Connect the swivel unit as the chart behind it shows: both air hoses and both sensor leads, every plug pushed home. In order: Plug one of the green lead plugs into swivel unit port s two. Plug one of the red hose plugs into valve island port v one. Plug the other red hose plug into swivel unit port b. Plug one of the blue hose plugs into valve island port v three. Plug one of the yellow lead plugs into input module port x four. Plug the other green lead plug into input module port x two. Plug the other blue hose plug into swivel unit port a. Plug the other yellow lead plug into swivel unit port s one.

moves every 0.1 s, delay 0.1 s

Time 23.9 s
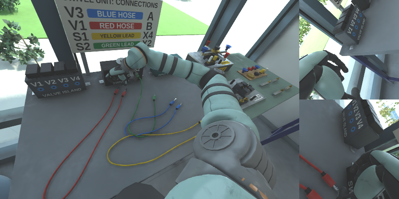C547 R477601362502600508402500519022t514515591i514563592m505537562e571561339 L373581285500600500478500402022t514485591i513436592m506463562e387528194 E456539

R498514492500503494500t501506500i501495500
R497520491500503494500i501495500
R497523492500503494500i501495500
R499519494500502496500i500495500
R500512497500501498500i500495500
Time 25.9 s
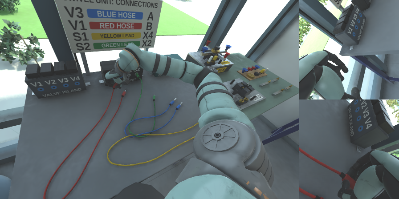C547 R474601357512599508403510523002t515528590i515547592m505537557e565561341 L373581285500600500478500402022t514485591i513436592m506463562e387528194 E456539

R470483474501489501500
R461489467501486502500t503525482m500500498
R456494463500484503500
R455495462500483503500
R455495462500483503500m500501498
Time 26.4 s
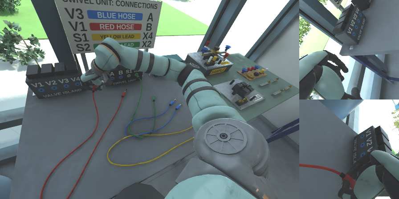C547 R454596341507599511400507498001t515528590i515547592m505537554e549562343 L373582286500600500478500402022t514485591i513436592m506463562e387528194 E456539

R455495461500483503500
R455496461500483503500
R456497463500484504500
R458498467500485504500
R464504477500488503500
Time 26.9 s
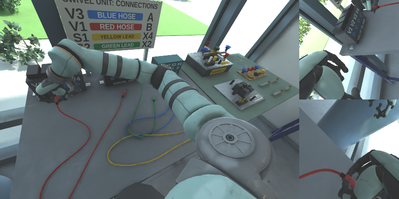C547 R428594320498599512406502467002t515528590i515547592m505538552e523565339 L373582286500600500478500402022t514485591i513436592m506463562e387528194 E456539

R471510488500491502500
R480515499500494502500
R488516507
R495513509
R498508506500500501500
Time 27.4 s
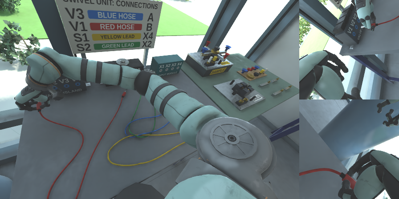C547 R415601318495599511410501456002t515528590i515547592m505538552e510568333 L373582286500600500478500402022t514485591i513436592m506463562e387528194 E456539

R500503503
hold
R502499500
hold
hold
hold
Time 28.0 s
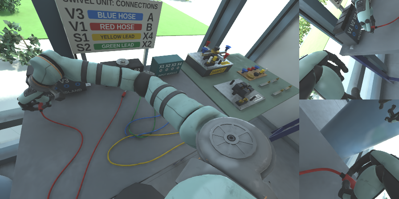C547 R415603319494599511410500455002t515528590i515547592m505538552e509569332 L373582286500600500478500402022t514485591i513436592m506463562e387528194 E456539

R502498500
hold
Rt504525483i507475477
hold
hold
R501499502498500500500
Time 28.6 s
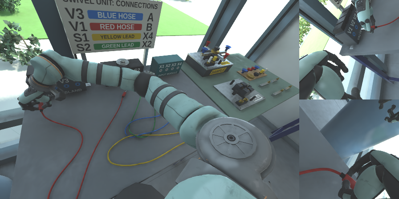C547 R415603319494599511410500456002t515528590i515547592m505538552e510569332 L373582286500600500478500402022t514485591i513436592m506463562e387528194 E456539

R499499504497500499500
R497499507495500497500
R496499511492500496500
R495499512491499496500
R495498511491499496500
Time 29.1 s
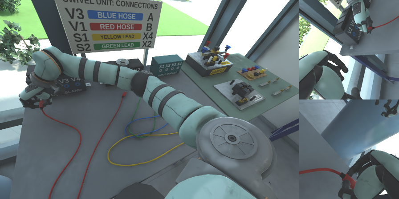C547 R414604322499600503410500455002t515528590i515547592m505538552e507568331 L373582286500600500478500402022t514485591i513436592m506463562e387528194 E456539

R496498508494500497500
R498498505497500498500
R501499501498500499500
R502498500
hold
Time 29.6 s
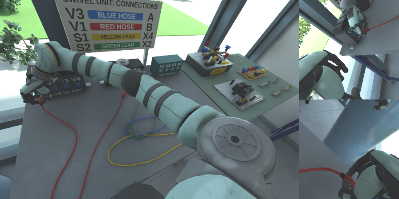C547 R412604326504600492411500454002t515528590i515547592m505538552e501566328 L373582286500600500478500402022t514485591i513436592m506463562e387528194 E456539

hold
R501498501501501501500
R500497502
R499497504500501500500
R498498506
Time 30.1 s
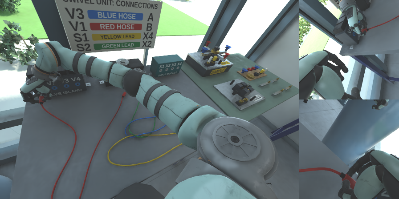C547 R411603327503600492410500455002t515528590i515547592m505538552e501565328 L373582286500600500478500402022t514485591i513436592m506463562e387528194 E456539

R498498508501500500500
R498498508502500501500
R498498507504499503500
R498497508507497504500
R499497506509495505500
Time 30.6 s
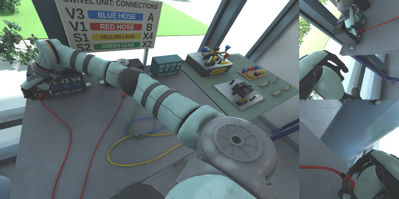C547 R409603331501600497411500454002t515528590i515547592m505538552e498564327 L373582286500600500478500402022t514485591i513436592m506463562e387528194 E456539

R499497504510495505500
R500497505508494504500
R499497506504493503500
R499498507502494502500
R499498506501496501500
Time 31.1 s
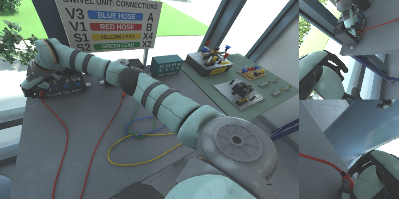C547 R407603334494599508417500444002t517528591i515547592m505538552e498563327 L373582286500600500478500402022t514485591i513436592m506463562e387528194 E456539

R499497507
R499497508
R498498510
R498498512t500525481i507475478
R499498511
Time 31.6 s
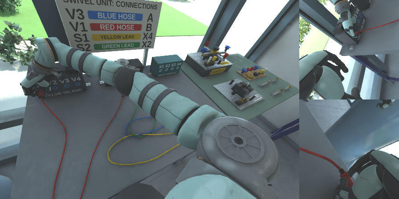C547 R405603337493599509419500442001t521529590i515547593m505538552e494561325 L373581286500600500478500402022t514485591i513436592m506463562e387528195 E456539

R500498507
hold
R503498504501502500500
R503498502500506500500
R505497499500510500500
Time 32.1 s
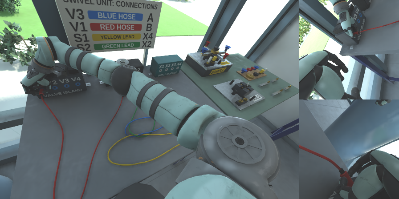C547 R405603338494599509418500443001t521529590i515547593m505538552e493560323 L373582286500600500478500402022t514485591i513436592m506463562e387528195 E456539

R505497498500510500500
R505497497499507500500
R504497497500504500500
hold
hold
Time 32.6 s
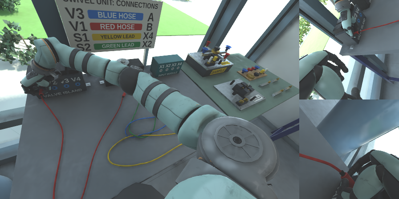C547 R406603337495599510411500454001t517529591i515548593m505538552e498562326 L373582285500600500478500402022t514485591i513436592m506463562e387528193 E456539

Rt501520487i505479483
R503498499t500507496i501491495
R502498500t500499500i500500501
Rt500499500i500501500
R502495499t500498500i500502500
R502491498t500498500i500502499
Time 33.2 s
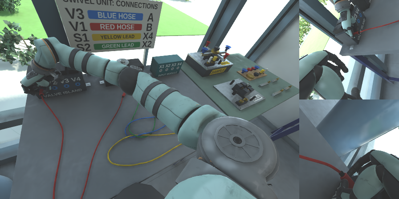C547 R406603337495599510411500454004t517527591i515550594m505538552e498562327 L373581285500600500478500402022t514485591i513436592m506463562e387528194 E456539

R504484495t500495499i500506498m500500502
R508477490t498491500i499510498m500499505
R514471485t497488501i498513499
R520468482t497492501i499509499m500500505
R531470484t498496499m500500505
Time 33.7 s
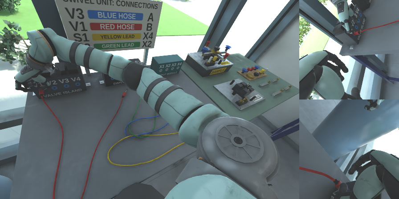C547 R409593333495599511411500454017t516518591i514559592m505537556e502559330 L373582285500600500478500402022t514485591i513436592m506463562e387528194 E456539

R541474488498500499500t499500499m500500505
R550479494
R556483499497499499500
R559485502497499498500
R559486503497500498500
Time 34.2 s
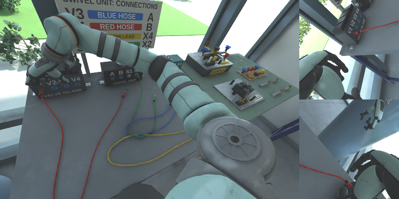C547 R431581328495599509411500454023t514515590i514564591m505537562e523556341 L373582286500600500478500402022t514485591i513436592m506463562e387528194 E456539

R559486503496500498500
R559486503
R559486503497500498500
R559485502497500497500
R559485502497499497500
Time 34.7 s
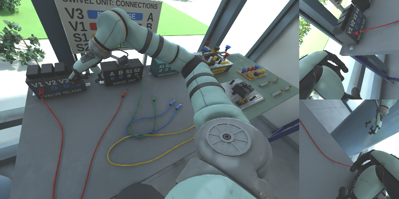C547 R463574330496600505411499455022t514515590i514564591m505537562e553553344 L373582286500600500478500402022t514485591i513436592m506463562e387528194 E456539

R557486503497499498500
R551488503
R543489502498500498500
R530492500
R518494499
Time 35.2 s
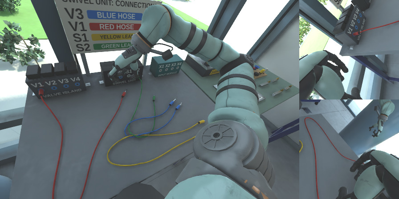C547 R491567331499600502411499455022t514515590i514564591m505537562e581542335 L373581286500600500478500402022t514485591i513436592m506463562e386528194 E456539

R509496500
hold
hold
hold
hold
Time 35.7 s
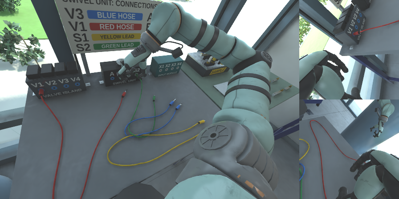C547 R496566332500600501411500454022t514515590i514564591m505537562e586538331 L373582286500600500478500402022t514485591i513436592m506463562e387528194 E456539

hold
R501499498
R501500498499500500500
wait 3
R501498498
R500497496500498502500
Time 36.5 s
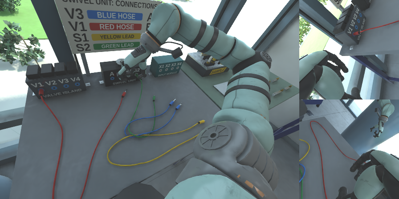C547 R496566331500600500411500454022t514515590i514564591m505537562e586538331 L373582286500600500478500402022t514485591i513436592m506463562e387528194 E456539

R498495493499496504500e498500501
R495493490498494506500e498499501
R492489487497492509500e498498501
R489486484495491513500e497498501
R487482481494490516500e500498500
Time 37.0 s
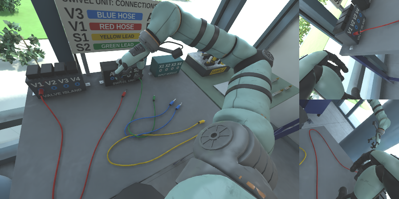C547 R492562326488599496417488445023t514515590i514564591m505537562e586537331 L373581286500600500478500402022t514485591i513436592m506463562e387528194 E456539

R486479480494490519500e499498500
R483474481494492521500e499496500
R481470483493495523500e499496500
R481466486492498525500e500496499
R481463492492502526500e499496499
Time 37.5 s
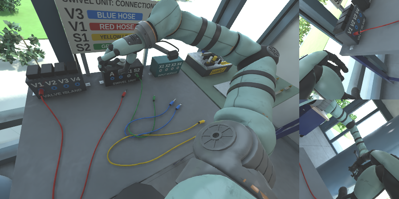C547 R482549316454586481438452438023t514515590i514564591m505537562e586533330 L373581286500600500478500402022t514485591i513436592m506463562e387528194 E456539

R480462499492507526500e500496499
R481464508492512524500e501495498
R483468517493517521500e501493497
R484474526494522516500e501495498
R487482534494526510500e501496498
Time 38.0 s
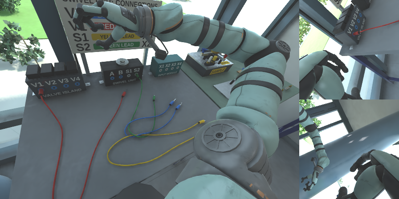C547 R470529321419556485454422458023t514515590i514564591m505537562e587529328 L373581286500600500478500402022t514485591i513436592m506463562e387528194 E456539

R492492541495529504500e501497498
R497504543496529497500e501499499
R502515541496527489500
R508525535495524483500
R514532526495519478500
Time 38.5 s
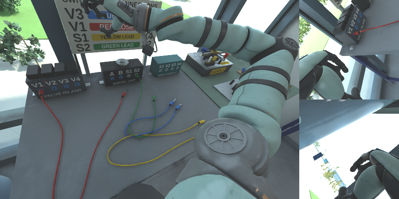C547 R468532345424561522437423492023t514515590i514564591m505537562e588526326 L373582286500600500478500402022t514485591i513436592m506463562e386528194 E456539

R518538514495513475500
R522539503494507473500
R524537494493502473500
R525532486492497474500
R525527481492493476500
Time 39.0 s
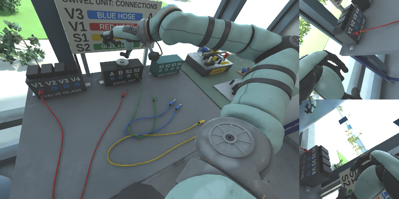C547 R480554349464591523408461510023t514515590i514564591m505537562e590524325 L373582286500600500478500402022t514485591i513436592m506463562e387528194 E456539

R523521478492490480500
R521516477492488483500
R518511478492488486500
R515507481493490489500
R513504484495491492500
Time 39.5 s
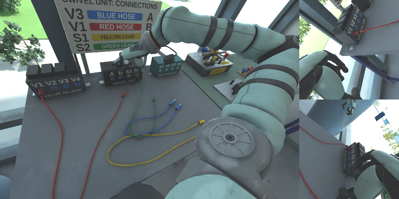C547 R492565337493600506400494494023t514515590i514564591m505537562e590524324 L373582286500600500478500402022t514485591i513436592m506463562e387528194 E456539

R509502488496493495500
R505500493497496497500
R503499497
hold
hold
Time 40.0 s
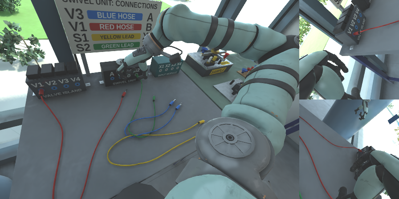C547 R496566332500600500401500485023t514515590i514564591m505537562e591523323 L373582286500600500478500402022t514485591i513436592m506463562e387528194 E456539

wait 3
R499498499
hold
hold
R499504503500502500500
R498510508501504500500
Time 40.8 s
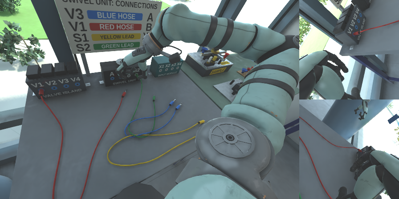C547 R496566333500600500401500486023t514515590i514564591m505537562e590524324 L373582286500600500478500402022t514485591i513436592m506463562e387528194 E456539

R495518516502508500500
R492526523503513500500
R491534529504516500500
R489539533504517500500
R489541533504516500500
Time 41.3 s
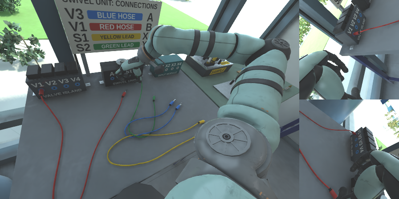C547 R491583347501600504401501511023t514515590i514564591m505537562e585530330 L373582286500600500478500402022t514485591i513436592m506463562e387528194 E456539

R490538530504513500500
R492532524503508500500
R495526518502505500500
R497518511
R498510506
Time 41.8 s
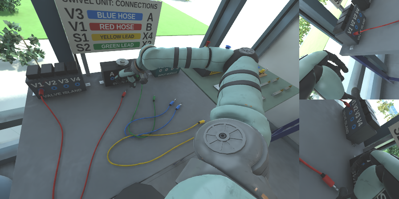C547 R487600359503600507403501524023t514515590i514564591m505537562e579539335 L373582286500600500478500402022t514485591i513436592m506463562e387528194 E456539

R500504502
hold
hold
R498505495501500501500t500503500i500497500
R497513491502500501500t500505500i500495500e495505503
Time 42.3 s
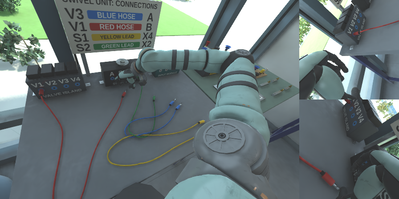C547 R486602360502600508403500525023t514515590i514564591m505537562e578541336 L373582286500600500478500402022t514485591i513436592m506463562e387528194 E456539

R497520490502499500500
R497522490502499500500i501495500
R498519493i500495500
R500512496t501501500i501495500
R500505498t501502500i501495500
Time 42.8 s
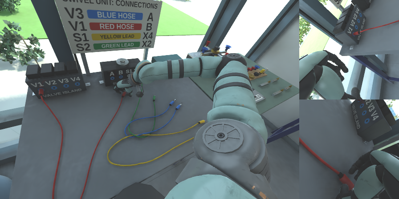C547 R485613356502599510403499524014t514520590i514557591m505537562e577545337 L373581286500600500478500402022t514485591i513436592m506463562e387528194 E456539

Rt501503500i501495500
R501499499t500504500i500495500
Rt500504500i500495500
Ri500495500
Rt500503500i501495500
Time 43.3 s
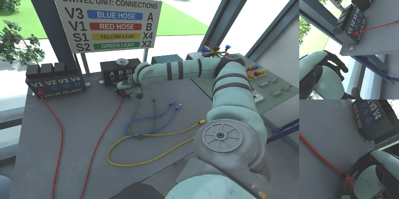C547 R485614356502599511403499524006t515525591i515550592m505537562e576546338 L373581286500600500478500402022t514485591i513436592m506463562e387528194 E456539

Rt500503498i501496498
R500498499t501514493i503487491m500500498
R500494499t503523486i505480483m500500497
R501489499t503524484i505479482
R501481499t504525484i506477481m500500497
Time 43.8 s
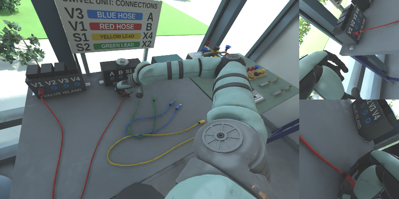C547 R485613356502599511403499524002t515528589i515547591m505537560e576546337 L373581286500600500478500402022t514485591i513436592m506463562e387528194 E456539

R500474499t504524485
R502471497500496500500m500500497
R504470496500491499500i506476480
R507474494500484499500
R510481491501476500500m500500498
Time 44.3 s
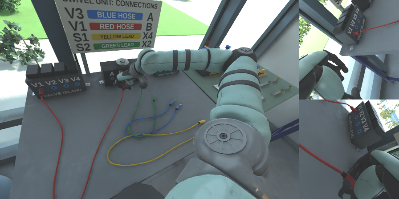C547 R486599355501599511401500514001t514529589i515548592m506537556e579539336 L373581286500600500478500402022t514485591i513436592m506463562e387528194 E456539

R511488490501470500500
R511494491500468500500
R508502496500473500500m500500498
R504509502500479500500
R500514506500487500500
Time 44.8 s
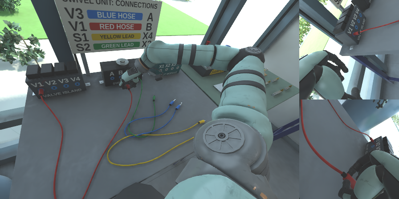C547 R491596352495599512407500463001t514529589i515547592m506537554e582537334 L373581286500600500478500402022t514485591i513436592m506463562e386528194 E456539

R497516509500495500500
R497512508
R498507505
R499503502
hold
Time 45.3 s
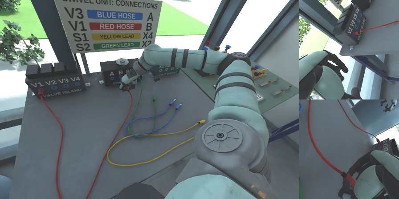C547 R489603356494599511410500456001t514529589i515547592m506537553e578543336 L373581286500600500478500402022t514485591i513436592m506463562e387528194 E456539

hold
hold
R499498502499499499500
R497498506498499499500
R494498512496500498500
R491498516495501497500
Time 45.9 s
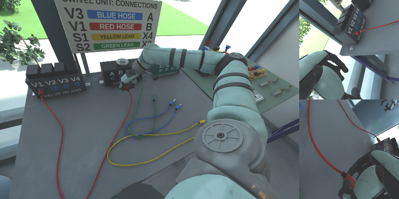C547 R489603357495599510411500455001t514529589i515547592m506537553e576545338 L373581286500600500478500402022t514485591i513436592m506463562e387528194 E456539

R491498516496501498500
R493498514497500499500
R495498511
R495498508
R496498508502499500500e489501503
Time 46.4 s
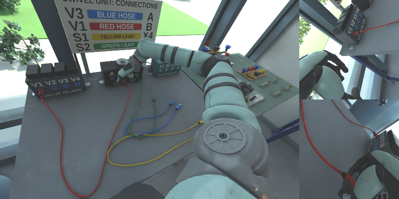C547 R484603366498600502410499456001t514529589i515547592m506537553e566550341 L373581286500600500478500402022t514485591i513436592m506463562e387528194 E456539

R496498508503497501500
R496498507504495502500
R497498506505494503500
R497498506504493502500t503523485i506476478m500501499
R497499506502493501500
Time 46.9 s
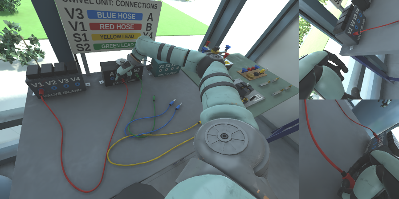C547 R482603370495600507414500449001t516528590i516547592m506537553e564551342 L373581286500600500478500402022t514485591i513436592m506463562e387528194 E456539

R497499507501495501500
R497499506501497500500
R498498507
R497498508
R496498510t500524484i506477480
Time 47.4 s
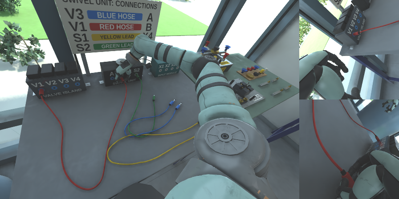C547 R480604373494599509419500442002t519528590i516547592m506538552e559553344 L373581286500600500478500402022t514485591i513436592m506463562e386528195 E456539

R496498510
R498498508
R499498505
R499498505
hold
